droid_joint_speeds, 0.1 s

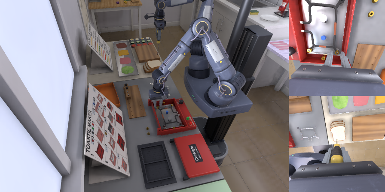R joints -31 -10 -36 105 -26 82 -1, 320 -354 1110, 0 0 -100, 0 -100 0, 29. L joints -55 57 -53 108 36 42 78, 428 88 872, 0 0 -100, 100 0 0, 24. Torso joints 524. Base. Camera 662 840 1691, -14 -71 -69, -98 20 -1

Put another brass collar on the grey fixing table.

[0.00, 0.00, 0.00, 0.00, 0.00, 0.00, 0.00, 1.00, 0.04, 0.03, 0.05, 0.02, 0.04, -0.08, -0.03, 0.78, 0.000, 0.000, 0.000, 0.00]
